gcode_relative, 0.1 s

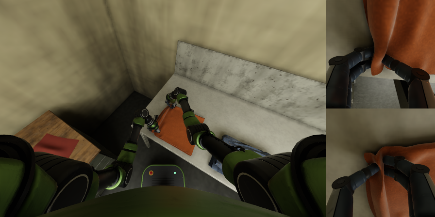R 668 -69 19, 0 -3 -100, -51 -86 2, 5, tips 0 -10 142, 12 12 144, -12 11 144. L 428 71 15, 1 -4 -100, -46 -89 3, 6, tips 0 9 140, 12 -15 144, -12 -14 144. Base. Head 0 57. Camera 102 1 862, 54 0 -84, 0 -100 0

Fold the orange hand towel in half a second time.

T1 G91 G1 X0.0 Y0.0 Z0.0 A0.0 B0.0 C0.0 S0.0
T2 G91 G1 X-0.5 Y-0.8 Z0.1 A0.0 B0.0 C0.0 S0.0
T2 M100 (thumb) 0.0 -1.0 -0.1
T2 M100 (index) 0.0 1.4 -0.3
T2 M100 (middle) 0.0 1.5 -0.2
